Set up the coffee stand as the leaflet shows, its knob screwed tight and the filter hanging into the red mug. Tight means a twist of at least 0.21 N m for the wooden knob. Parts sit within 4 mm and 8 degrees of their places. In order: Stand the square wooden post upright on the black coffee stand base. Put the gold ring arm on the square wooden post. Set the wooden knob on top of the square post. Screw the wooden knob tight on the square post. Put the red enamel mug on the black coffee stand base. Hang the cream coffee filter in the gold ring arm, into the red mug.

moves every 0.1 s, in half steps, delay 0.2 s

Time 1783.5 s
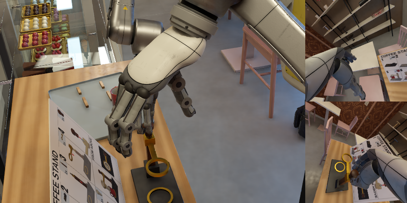C536 R483680471500600500473500404026t515528634i526570635m507571635r489544571e485583568 L491603374500600500583500556104t509510633i525388635m507387635r489387631e575600347

Rt501510498m499495498
Rt500511497i499495499m500494498r500500497
Rt501513496i499494498m500494498r500500497
Rt501514496i499493498m500493498r500500497
Rt501515496i499492498m500492498r500500497
Rt501515496r500501497
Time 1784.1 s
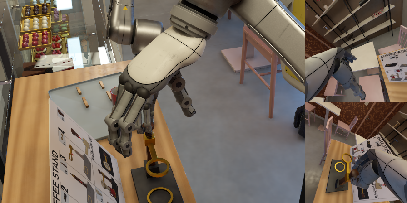C536 R483680471500600500473500404022t515531633i525569635m507569634r489544566e485583568 L491603375500600500583500556104t509510633i525388635m507387635r489387631e575600347

Rt500508498i499496499m500496499r500500499
Rt500501500i500501500m500500499r500500502
Rt500499500m500501500
Ri500501500m500501500
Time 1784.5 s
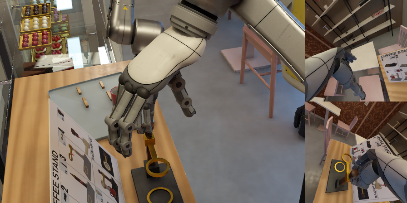C536 R483680471500600500473500404023t515530633i525569635m507569635r489544564e485583568 L491603374500600500583500556104t509510633i525388635m507387635r489387631e575600347

Ri500501500m500501500
Rt500499500i500502500m500502500
Rt500497500i500503500m500504500
Rm500503500
Ri500503500m500503500r500500501
Ri500503500m500502500r500500503
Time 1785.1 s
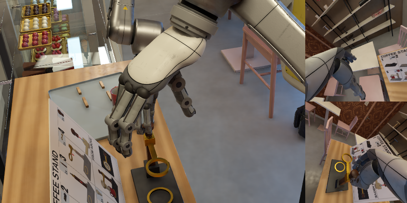C536 R483680471500600500473500404031t515527634i526573635m507574635r489544566e485583568 L491603374500600500583500556104t509510633i525388635m507387635r489387631e575600347

Rr500500504
Rt500499500m500501500
hold
Ri500501500r500500501
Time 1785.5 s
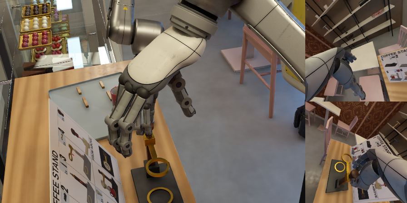C536 R483680471500600500473500404035t514525634i526576635m507576635r489544570e485583568 L491603374500600500583500556104t509510633i525388635m507387635r489387631e575600347

Rt500502500i500498500m500497500
Rt500503501i500496501m500496501
Ri500496500m500496500
Rt500503500i500495500m500495500
Rt501505500i500496500
Rt500506498i500497499m500498499
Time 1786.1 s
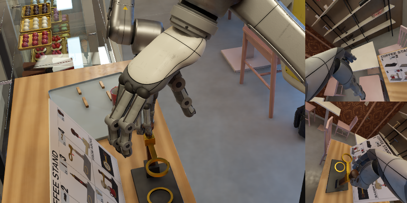C536 R483680471500600500473500404028t515528634i526572635m507572635r489544571e485583568 L491603374500600500583500556104t509510633i525388635m507387635r489387631e575600347

Rt501513496i499494498m500495497r500500497
Rt502519494i499492497m499491496
Rt501519495r500500497
Rt501514496i499493498m500493498r500500497
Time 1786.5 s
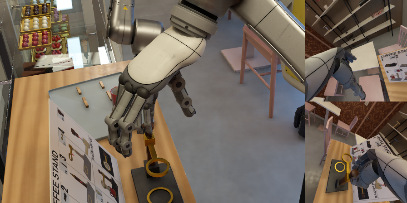C536 R483680471500600500473500404024t515530634i526570635m507570635r489544570e485583568 L491603375500600500583500556104t509510633i525388635m507387635r489387631e575600347

Rt501514496r500500497
Rt501514496r500500497
Rt500514496r500501497
Rt500507498i499497499m500497499r500500499
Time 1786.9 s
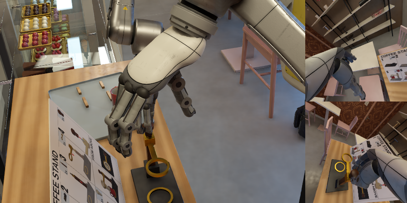C536 R483680471500600500473500404022t515531634i526569635m507569635r489544566e485583568 L491603375500600500583500556104t509510633i525388635m507387635r489387631e575600347

Rt500501500i500500501m499500500r500500502
Rt500499500i500501500m500501500
hold
Rt500500499i500501500m500501500
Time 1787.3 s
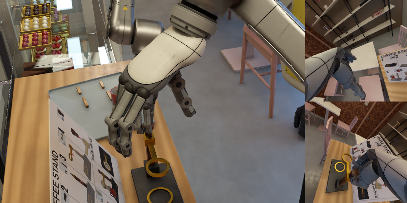C536 R483680471500600500473500404025t515529634i526570635m506571635r489544566e485583568 L491603374500600500583500556104t509510633i525388635m507387635r489387631e575600347

Rt500499500i500502500m500501500
Rt499497500i500504500m500504500
Rt499497500
Rm500503500r500500501
Ri500502500m500502500r500499503
Rr500499504
